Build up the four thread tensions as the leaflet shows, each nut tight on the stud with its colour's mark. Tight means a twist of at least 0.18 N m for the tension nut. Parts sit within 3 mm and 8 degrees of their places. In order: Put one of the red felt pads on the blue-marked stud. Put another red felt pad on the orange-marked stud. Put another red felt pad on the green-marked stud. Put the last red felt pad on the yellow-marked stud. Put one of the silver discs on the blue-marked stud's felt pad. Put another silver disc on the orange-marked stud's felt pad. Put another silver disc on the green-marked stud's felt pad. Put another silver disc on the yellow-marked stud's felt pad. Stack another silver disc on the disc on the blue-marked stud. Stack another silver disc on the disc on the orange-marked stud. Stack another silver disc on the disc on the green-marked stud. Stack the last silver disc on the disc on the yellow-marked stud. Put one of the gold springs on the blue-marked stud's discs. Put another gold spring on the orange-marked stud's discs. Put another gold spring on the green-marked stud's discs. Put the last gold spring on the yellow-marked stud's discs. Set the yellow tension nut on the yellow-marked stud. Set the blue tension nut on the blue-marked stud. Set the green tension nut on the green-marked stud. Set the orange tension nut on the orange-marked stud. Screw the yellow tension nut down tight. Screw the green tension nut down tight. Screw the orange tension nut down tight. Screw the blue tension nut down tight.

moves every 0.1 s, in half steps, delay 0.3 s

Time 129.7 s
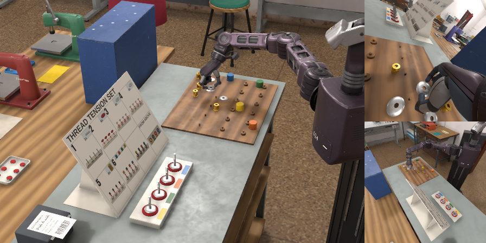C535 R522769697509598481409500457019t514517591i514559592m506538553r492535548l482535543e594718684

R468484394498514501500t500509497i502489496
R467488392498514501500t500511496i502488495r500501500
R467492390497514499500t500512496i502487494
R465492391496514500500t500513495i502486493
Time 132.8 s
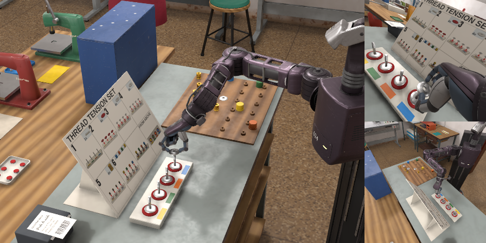C535 R485762583497596471400500509018t514518591i514559592m506538553r491536547l482535543e541717654

R503502497
R503506497
R503510497
R503510497
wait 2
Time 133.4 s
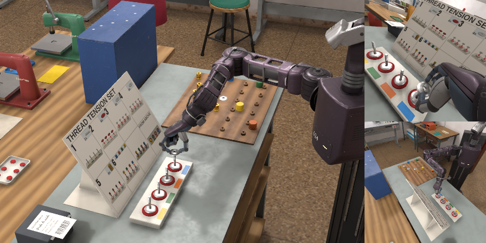C535 R485763582497596471400500509018t514518591i514559592m506538553r491536547l482535543e541717654

R502500499
hold
R502500499
R501508497504500499500
R501516497510500498500
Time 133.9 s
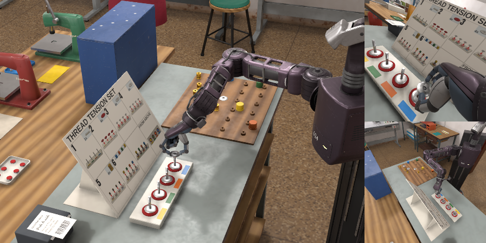C535 R486764582497596471400500509018t514518591i514559592m506538553r491536547l482535543e541718654

R501522497513500499500
R503522497513500499500
R503526497
R501528497
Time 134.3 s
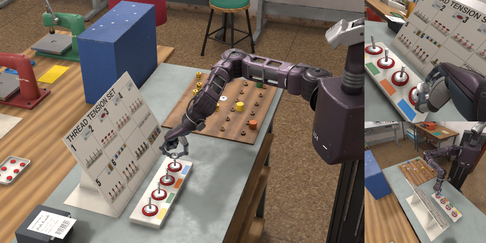C535 R485767582498597475400500509018t514518591i514559592m506538553r491536547l482535543e540719653

R502526499
R502522499t500503498i501494498
Rt500501499i500498499
Rt500499500i500501500
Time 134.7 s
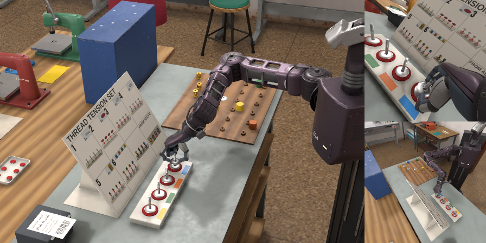C535 R485773582499598479400500509018t514518591i514559592m506538553r491536547l482535543e538721651

Rt499496500i499503500
Rt499494500i500506500
R502500499t499494500i499508500m500499504r500498502l500499503
Rm500500505r500499503
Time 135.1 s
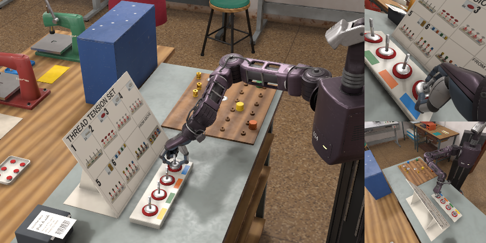C535 R486775582498598479400500509019t514517591i514560592m506538553r491536547l482535543e538722651

Rt500499500i499503499m500500505r500498505l500499505
Rm500500505r500500504l500499503
Rr500500502
Rm500499503r500500502l500500501
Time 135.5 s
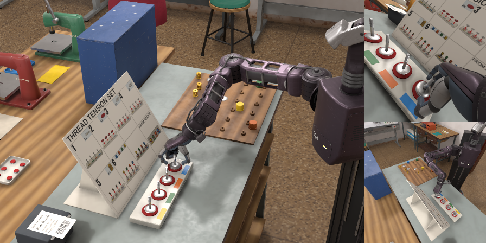C535 R486775582498598479400500509029t513511591i513568592m506537557r491535550l482534545e538722651

Rl501500501
Rr500500502l501500501
R501494497l500500501
R501472497r500500501l500500501e498480501
R502446499
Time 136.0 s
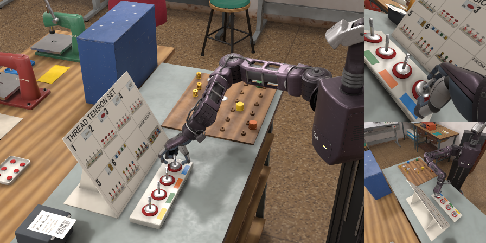C535 R486775582498598479400500509029t513511591i513568591m506536562r492534554l482533548e538722651

R507420506500502500500
R512408519500504500500
R525430552500510500500
R538462584500514500500i500499500
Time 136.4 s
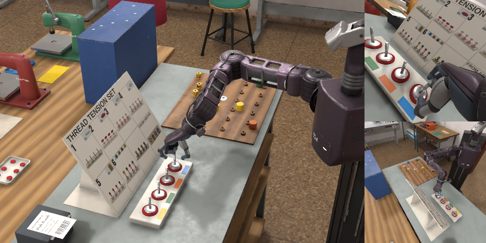C535 R486767583498598479400500509029t513511591i513568591m506536562r492534555l482533549e538719651

R546488598500518500500e570494573
R548498604502520499500
R549504601502522499500
R547508602502524499500
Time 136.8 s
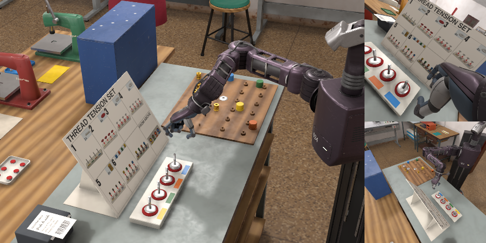C535 R492755598496598479402500519028t513511591i513568591m506536562r492534555l482533550e549714664

R545510602500524500500
R547510600499524498500
R547508600501524497500
R547508600502524499500
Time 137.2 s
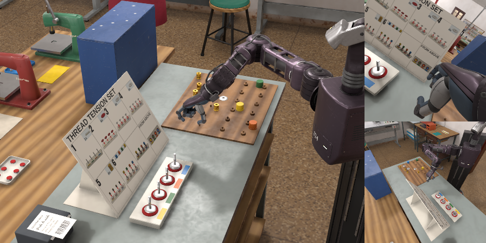C535 R501756618492598480406499533028t513511591i513567591m506536562r492534555l482533550e563714674

R547508602502524499500
R547508602502524499500e597504517
R545508601500524500500
R545508601500524500500
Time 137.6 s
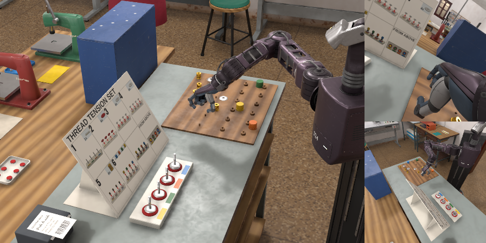C535 R511758640489598482413500549028t513511591i513567591m506536562r492534555l482533550e584715682

R545508602500524500500
R544510599502522499500
R544512599502522499500
R544514599502522499500
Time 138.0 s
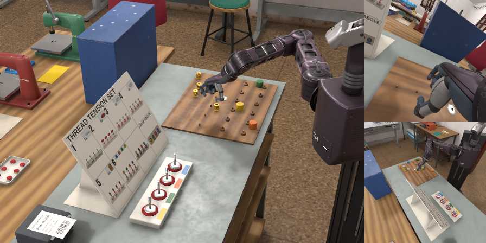C535 R521760662486598484423500564028t513511591i513567591m506536562r492534555l482533550e604715684

R541518591500518500500
R537524582500516500500
R526528559502512499500
R513530533502506499500
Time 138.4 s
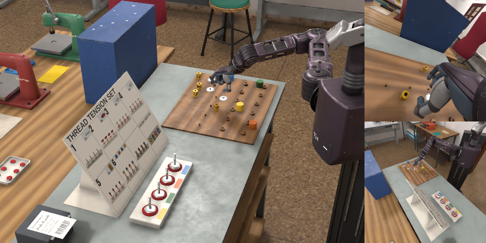C535 R530763684484598486434500575028t513511591i513567591m506536562r492534555l482533550e619714682

R505520513
R501506502
hold
hold
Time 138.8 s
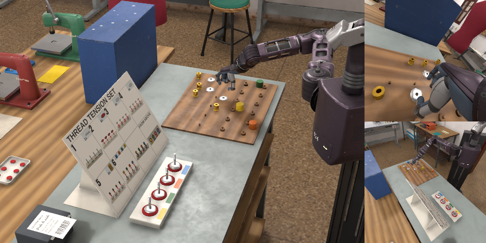C535 R535769695484598487439500579028t513511591i513567591m506536562r492534555l482533550e624713681

hold
hold
R496500495
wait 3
R497520499
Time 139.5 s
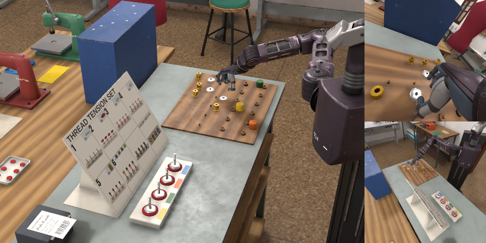C535 R535769695483598487439500580028t513511591i513567591m506536562r492534555l482533550e624714681

R497542499
R497550499
R497546497
R499534496e499542498
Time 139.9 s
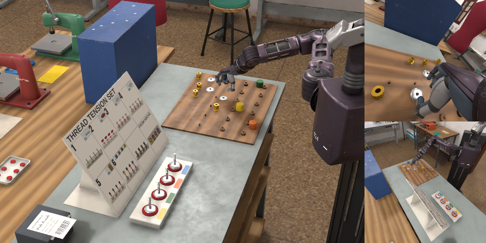C535 R535771695484598487439500579028t513511591i513567591m506536562r492534555l482533550e623714681

R499520498
R501510497
hold
hold
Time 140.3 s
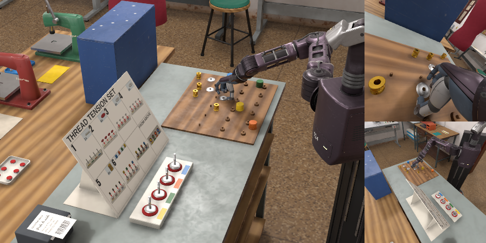C535 R534781695483598487439500580028t513511591i513567591m506536562r492534555l482533550e622721681

Rt500504500i500495500
Rt501506499i501495500
Ri501495500
Rt500503500i500495500
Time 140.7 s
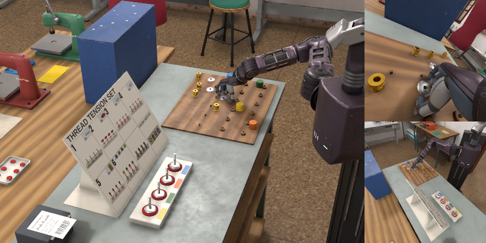C535 R535782695483598487439500580028t513511591i513567591m506536562r492534555l482533550e622721681

Ri500496500
hold
Ri500498499
Rt500502499i501496499m500500499r500500499l501500499
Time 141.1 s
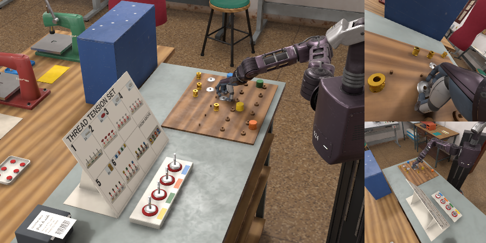C535 R535782695483598487439500580019t514517590i514560591m506536562r492534555l482533550e622721681

R499498498t501504499i501495499m500500498r500500498
R499494498l500500498
R497486499t500505498i500494498m500500498r500500498
R499476498t500506498i501493498m500500498r500500498l500500498
